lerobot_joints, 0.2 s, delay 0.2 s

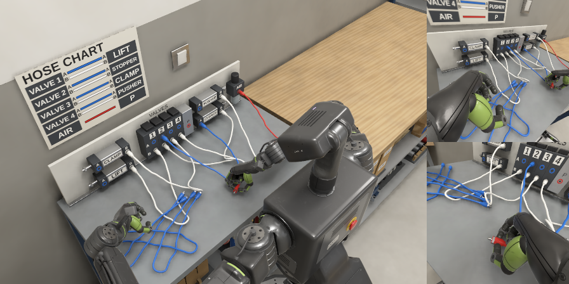R joints 70 46 -90 136 36 -59 91, 350 -12 18, -13 42 -90, 95 30 0, 2, tips 17 34 106, 19 57 108, 6 44 63, -10 42 57, -22 41 51. L joints 75 100 -69 109 137 -60 0, 361 344 184, -17 -65 -74, -97 25 0, 14, tips 17 -26 106, 17 -67 107, 6 -44 75, -10 -40 66, -21 -39 59. Torso joints 377. Base. Camera -284 616 1147, 55 -46 -70, -67 -74 -4
{"right_j1.pos": 70.0, "right_j2.pos": 45.7, "right_j3.pos": -90.2, "right_j4.pos": 135.9, "right_j5.pos": 36.4, "right_j6.pos": -58.8, "right_j7.pos": 91.0, "right_grip.pos": 2, "right_thumb_x.pos": 16.8, "right_thumb_y.pos": 34.0, "right_thumb_z.pos": 106.1, "right_index_x.pos": 18.7, "right_index_y.pos": 57.0, "right_index_z.pos": 107.9, "right_middle_x.pos": 6.2, "right_middle_y.pos": 44.3, "right_middle_z.pos": 63.1, "right_ring_x.pos": -9.8, "right_ring_y.pos": 41.5, "right_ring_z.pos": 56.8, "right_little_x.pos": -21.8, "right_little_y.pos": 41.2, "right_little_z.pos": 51.1, "left_j1.pos": 75.3, "left_j2.pos": 100.5, "left_j3.pos": -69.2, "left_j4.pos": 109.4, "left_j5.pos": 136.9, "left_j6.pos": -60.2, "left_j7.pos": -0.4, "left_grip.pos": 15, "left_thumb_x.pos": 16.8, "left_thumb_y.pos": -26.5, "left_thumb_z.pos": 105.9, "left_index_x.pos": 17.4, "left_index_y.pos": -67.4, "left_index_z.pos": 107.4, "left_middle_x.pos": 6.2, "left_middle_y.pos": -43.7, "left_middle_z.pos": 74.7, "left_ring_x.pos": -9.7, "left_ring_y.pos": -40.3, "left_ring_z.pos": 65.8, "left_little_x.pos": -21.2, "left_little_y.pos": -39.1, "left_little_z.pos": 59.2, "t1.pos": 377.4, "forward.pos": 0.0, "left.pos": 0.0, "turn_left.pos": 0.0}

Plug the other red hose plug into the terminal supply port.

{"right_j1.pos": 72.1, "right_j2.pos": 45.8, "right_j3.pos": -89.6, "right_j4.pos": 136.8, "right_j5.pos": 38.9, "right_j6.pos": -59.7, "right_j7.pos": 91.1, "right_grip.pos": 0, "right_thumb_x.pos": 19.3, "right_thumb_y.pos": 51.3, "right_thumb_z.pos": 96.6, "right_index_x.pos": 22.2, "right_index_y.pos": 40.4, "right_index_z.pos": 97.1, "right_middle_x.pos": 6.2, "right_middle_y.pos": 45.5, "right_middle_z.pos": 62.8, "right_ring_x.pos": -9.8, "right_ring_y.pos": 43.6, "right_ring_z.pos": 55.5, "right_little_x.pos": -21.5, "right_little_y.pos": 41.4, "right_little_z.pos": 50.6, "left_j1.pos": 75.3, "left_j2.pos": 100.5, "left_j3.pos": -69.1, "left_j4.pos": 109.4, "left_j5.pos": 136.8, "left_j6.pos": -60.2, "left_j7.pos": -0.3, "left_grip.pos": 15, "left_thumb_x.pos": 16.8, "left_thumb_y.pos": -26.9, "left_thumb_z.pos": 105.2, "left_index_x.pos": 16.6, "left_index_y.pos": -67.6, "left_index_z.pos": 107.4, "left_middle_x.pos": 6.1, "left_middle_y.pos": -43.7, "left_middle_z.pos": 74.9, "left_ring_x.pos": -9.8, "left_ring_y.pos": -40.3, "left_ring_z.pos": 65.6, "left_little_x.pos": -20.9, "left_little_y.pos": -39.1, "left_little_z.pos": 59.2, "t1.pos": 376.9, "forward.pos": 0.1, "left.pos": 0.1, "turn_left.pos": 0.0}
